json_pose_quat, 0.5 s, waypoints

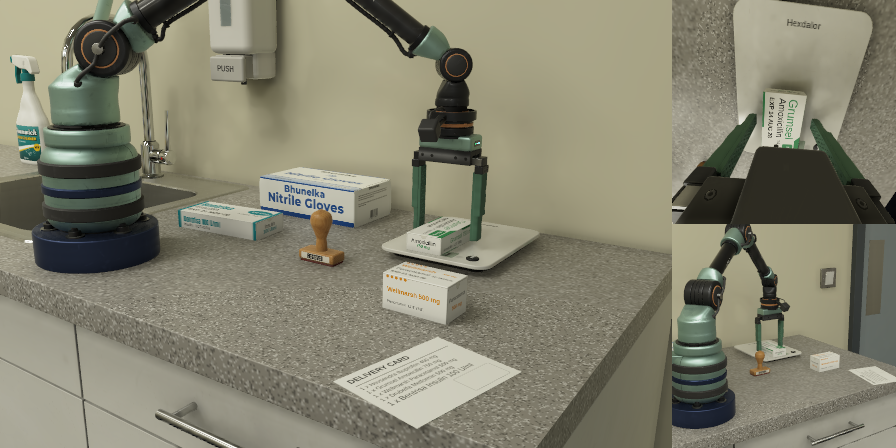R 508 -79 41, 0 0 -100, 71 -70 0, 80. Camera 194 -1002 308, 15 95 -26, 99 -16 0
{"arm": {"position": [0.508, -0.079, 0.041], "rotation": [0.000, 0.922, 0.388, 0.000], "gripper": 0.080}}

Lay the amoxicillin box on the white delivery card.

{"arm": {"position": [0.508, -0.079, 0.033], "gripper": 0.051}}
